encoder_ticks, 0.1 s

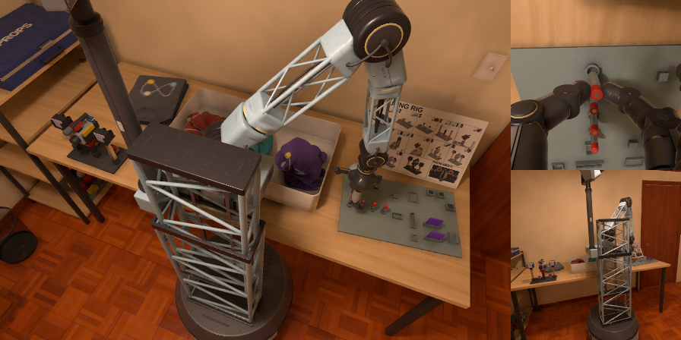R joints 63 38 3 131 9 10 -74, 305 -415 87, 6 0 -100, 100 6 6, 9, tips 0 -17 175, 30 95 176, 0 15 178, -30 94 176. Torso joints 581. Base. Camera -507 -310 1181, 57 22 -79, 36 -93 0
2770,2482,2077,3535,2148,2159,1209,9,0,-17,175,30,95,176,0,15,178,-30,94,176,581,0,0,2048

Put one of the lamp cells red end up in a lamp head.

2768,2467,2075,3537,2146,2174,1211,0,0,-9,173,30,95,176,0,2,173,-30,94,176,581,0,0,2048
